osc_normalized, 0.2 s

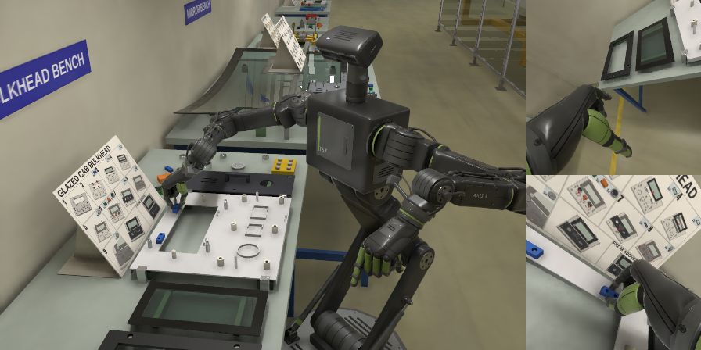R 508 -300 64, 0 0 -100, 74 -67 0, 4, tips 15 33 124, 16 58 125, 7 46 63, -10 42 56, -22 42 51. L 370 456 196, 1 0 -100, -99 17 -1, 71, tips 15 13 123, 16 -104 124, 6 -43 74, -10 -40 66, -21 -39 60. Base. Camera 1038 1034 846, -49 -75 -43, -83 55 -1

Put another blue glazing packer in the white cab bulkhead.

[-0.012, 0.004, -0.004, 0.000, 0.000, 0.000, 1.00, 0.000, 0.000, 0.000, 0.000, 0.000, 0.000, 0.000, 0.000, 0.000, 0.000, 0.000, 0.000, 0.000, 0.000, 0.000, 0.000, 0.000, 0.000, 0.000, 0.000, 0.000, -0.49, 0.000, 0.000, 0.000, 0.000, 0.000, 0.000, 0.000, 0.000, 0.000, 0.000, 0.000, 0.000, 0.000, 0.000, 0.000, 0.000, 0.000, 0.000]
